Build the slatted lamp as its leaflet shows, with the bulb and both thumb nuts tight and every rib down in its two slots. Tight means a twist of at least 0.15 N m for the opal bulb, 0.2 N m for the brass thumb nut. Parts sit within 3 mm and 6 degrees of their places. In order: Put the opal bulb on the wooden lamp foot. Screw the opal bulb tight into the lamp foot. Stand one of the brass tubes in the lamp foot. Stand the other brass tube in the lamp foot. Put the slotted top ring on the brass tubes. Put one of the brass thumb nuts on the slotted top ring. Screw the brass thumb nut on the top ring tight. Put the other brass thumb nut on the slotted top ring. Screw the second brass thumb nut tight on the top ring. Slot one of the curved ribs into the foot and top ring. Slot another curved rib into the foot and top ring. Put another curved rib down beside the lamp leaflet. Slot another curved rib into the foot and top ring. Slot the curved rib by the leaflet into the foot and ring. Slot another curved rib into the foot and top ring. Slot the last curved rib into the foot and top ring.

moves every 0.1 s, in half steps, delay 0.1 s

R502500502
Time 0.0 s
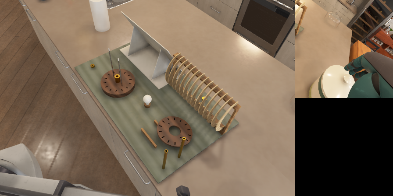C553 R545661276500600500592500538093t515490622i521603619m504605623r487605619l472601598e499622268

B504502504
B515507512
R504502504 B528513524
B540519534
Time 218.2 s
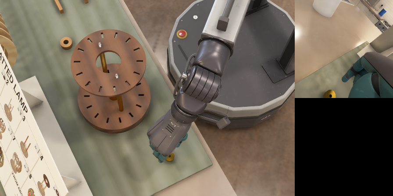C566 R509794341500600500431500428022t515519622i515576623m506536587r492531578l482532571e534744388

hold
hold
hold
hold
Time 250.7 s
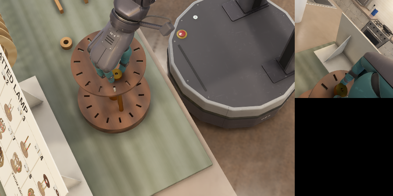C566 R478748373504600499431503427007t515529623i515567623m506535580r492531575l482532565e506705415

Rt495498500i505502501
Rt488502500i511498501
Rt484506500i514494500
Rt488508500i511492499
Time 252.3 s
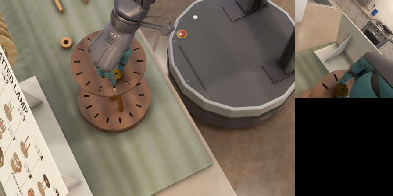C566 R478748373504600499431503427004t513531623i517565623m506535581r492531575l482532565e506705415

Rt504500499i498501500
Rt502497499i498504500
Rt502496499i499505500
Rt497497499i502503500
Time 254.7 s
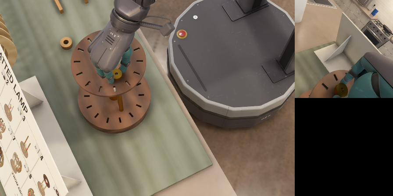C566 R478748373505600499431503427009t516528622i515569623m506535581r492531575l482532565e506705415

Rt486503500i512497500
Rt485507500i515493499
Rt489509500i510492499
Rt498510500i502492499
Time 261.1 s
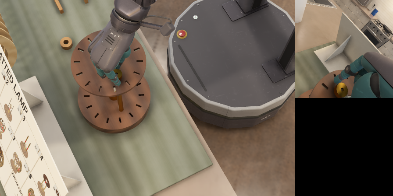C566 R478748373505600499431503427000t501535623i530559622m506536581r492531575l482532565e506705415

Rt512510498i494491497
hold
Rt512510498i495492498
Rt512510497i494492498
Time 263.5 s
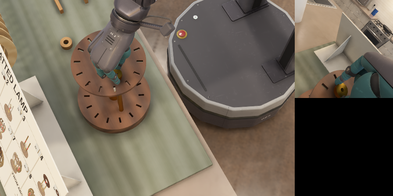C566 R478748373505600499431503427000t503535623i526560622m506535581r492531575l482532565e506705415

Rt513511496i493491497
Rt513512496
Rt512513495i494488497
Rt511514495
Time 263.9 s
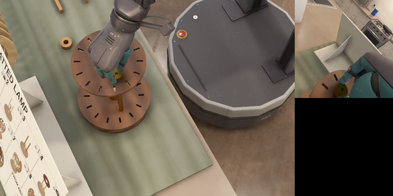C566 R478748373504600499431503427003t510531623i519565623m506535581r492531575l482532565e506705415

hold
Rt503499499i499502500
R498500502t502496499i499505500
Rt499496499i500505500
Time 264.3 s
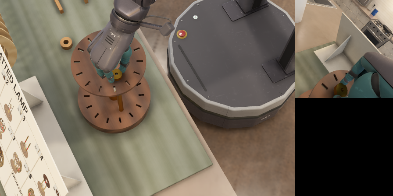C566 R478748373505600499431503427008t516528622i515568623m506535581r492531575l482532565e506705415

Rt493498500i506502501
Rt487503500i513498501
Rt485507500i515493500
Rt489509500i510492499
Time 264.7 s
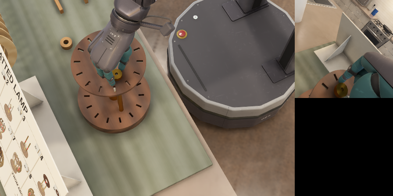C566 R478748373505600499431503427004t502531622i529565623m506535581r492531575l482532565e506705415

Rt498510499i502491498
Rt507512499i495488498
Rt511514497i493487496
Rt511510499i494491498
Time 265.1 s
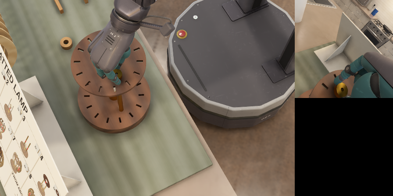C566 R478748373505600499431503427000t502536623i529559622m506536581r492531575l482532565e506705415

Rt511509498
Rt511510498i494491498
Rt512510496
Rt513511496i494491497
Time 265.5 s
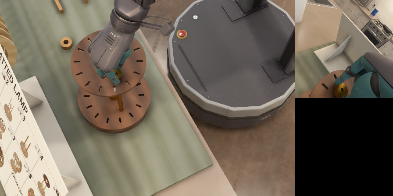C566 R478748373505600499431503427000t504534623i525561623m506535581r492531575l482532565e506705415

Rt514512495i494490497
Rt514513495i494490497
R498500502i495488497
Rt510515495
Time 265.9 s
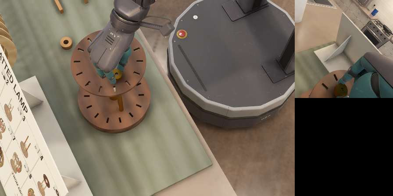C566 R478748373504600499431503427004t512531623i517565623m506535581r492531575l482532565e506705415

Rt504500499i498501500
Rt502497499i499505500
Rt501497499
Rt496498500i504503501
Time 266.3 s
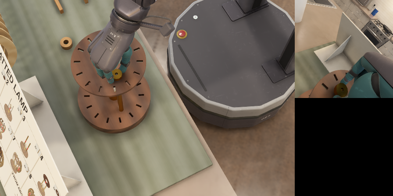C566 R478748373505600499431503427008t516528622i515568623m506535581r492531575l482532565e506705415

Rt489501500i510499501
Rt484505500i514495500
Rt486508500i513492499
Rt495509500i506492499
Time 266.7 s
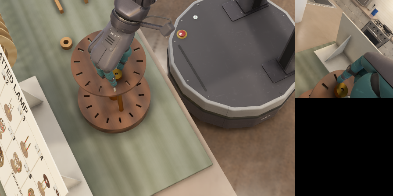C566 R478748373505600499431503427003t501531622i529565623m506535581r492531575l482532565e506705415

Rt505511499i498490498
Rt511514498i493487497
Rt512511498
Ri495491497
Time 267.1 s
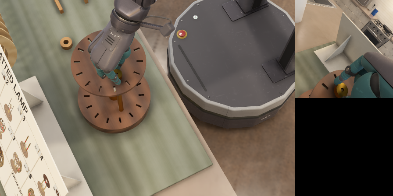C566 R478748373505600499431503427000t503535623i528558622m506535581r492531575l482532565e506705415

Rt511510498i494492498
Rt512510497
Rt513511496i494492497
Rt514512495i494491497
Ri493490497
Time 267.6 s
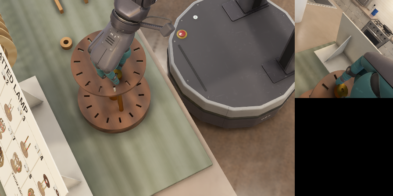C566 R478748373505600499431503427000t506533623i524562623m506535581r492531575l482532565e506705415

Rt512513495
Rt510514495
Rt505500499i498500500
Rt503498499i498503500
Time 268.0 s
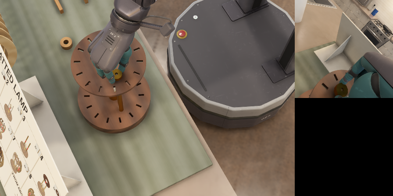C566 R478748373504600499431503427004t514531623i516565623m506535581r492531575l482532565e506705415

Rt502496499i499504500
Rt498497500i501503501
Rt491499500i507501501
Rt486504500i513497500
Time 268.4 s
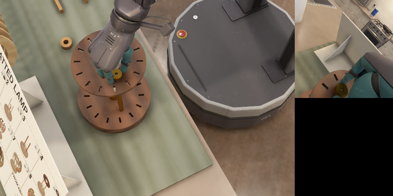C566 R478748373505600499431503427010t515527622i516569623m506535581r492531575l482532565e506705415

Rt485508500i514493499
Rt491509500i509492499
Rt500510499i500491498
Rt508513498i494488497
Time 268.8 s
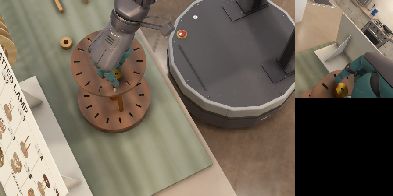C566 R478748373505600499431503427000t500534623i530561622m506535581r492531575l482532565e506705415

Rt511514497i493487496
Rt511510499i495491498
Rt511509498
Rt512510498i495491498
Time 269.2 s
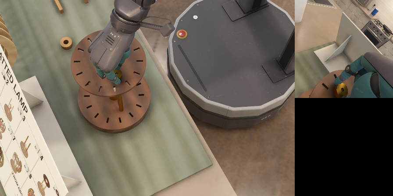C566 R478748373505600499431503427000t502535623i527559622m506535581r492531575l482532565e506705415

Rt512510496i494491497
Rt513511496i493491497
Rt514512495i494490497
Rt513513495i494489497
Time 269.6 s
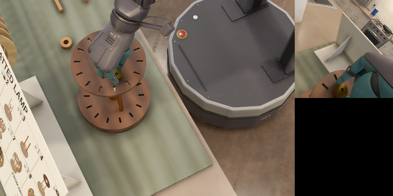C566 R478748373505600499431503427002t508532623i521563623m506535581r492531575l482532565e506705415

Rt512514495
hold
Rt504499499i498502500
Rt502497499i499505500
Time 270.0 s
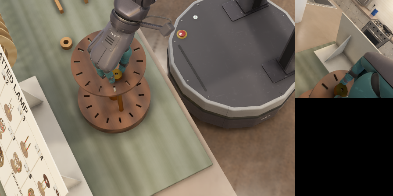C566 R478748373504600499431503427004t515530623i516565623m506535581r492531575l482532565e506705415

Rt500497499
R498500502t494498500i505503501
Rt488502500i511499500
Rt485506500i515494500
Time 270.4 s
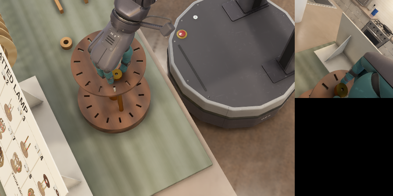C566 R478748373505600499431503427010t513527622i518569623m506535581r492531575l482532565e506705415

Rt488509500i511492499
Rt496509500i504491499
Rt505512499i496489498
Rt510514498i493487497
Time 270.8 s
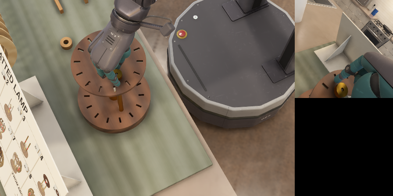C566 R478748373505600499431503427000t500534623i530560622m506535581r492531575l482532565e506705415

Rt512510498i494491497
hold
Rt512510498i495492498
Rt512510497i495492498
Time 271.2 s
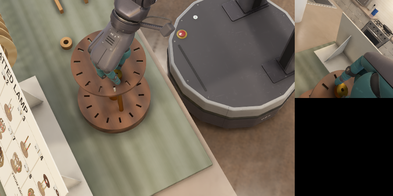C566 R478748373505600499431503427000t503535623i527559622m506535581r492531575l482532565e506705415

Rt513511496i494491497
Rt513512495i493491497
Rt513513495i494489497
Rt512514495i495487497
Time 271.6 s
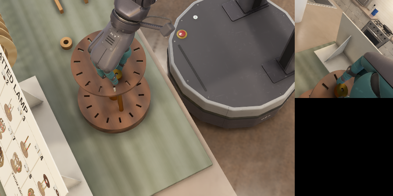C566 R478748373505600499431503427003t510532623i519565623m506535581r492531575l482532565e506705415

hold
Rt504500499i498501500
Rt502497499i499504500
Rt501496499i499505500
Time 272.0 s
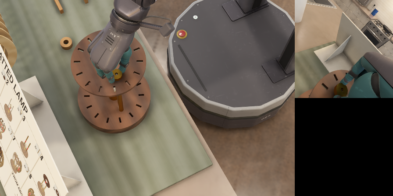C566 R478748373505600499431503427006t515530623i515566623m506535581r492531575l482532565e506705415

Rt497497499i502503500
Rt491500500i509500501
Rt485505500i514496500
Rt486508500i514493499
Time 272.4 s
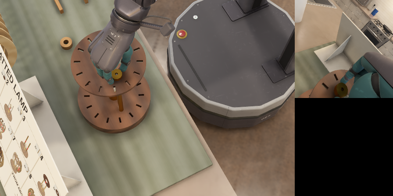C566 R478748373505600499431503427010t510527622i521569623m506535581r492531575l482532565e506705415

Rt492509500i507492499
Rt502511499i499490498
Rt509513498i493487497
Rt511514497i493487496
